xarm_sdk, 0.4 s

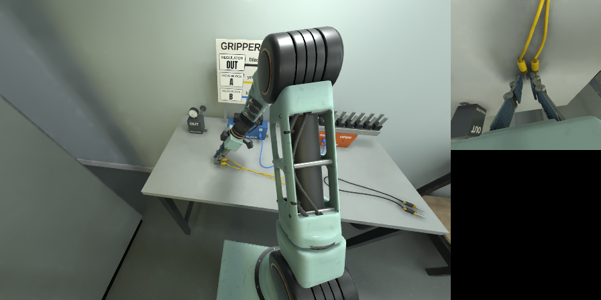R 466 254 24, -7 48 -88, -98 -17 -1, 20. Base. Camera -2 146 608, 67 10 -74, 14 -99 0
arm.set_servo_cartesian([466.3, 254.4, 24.4, -179.3, 28.9, -79.7])
arm.set_gripper_position(124)
base.move(0.0, 0.0, 0.0)

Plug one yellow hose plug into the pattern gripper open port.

arm.set_servo_cartesian([466.4, 254.4, 24.4, -179.3, 28.8, -79.7])
arm.set_gripper_position(6)
base.move(-0.1, 0.0, 0.0)
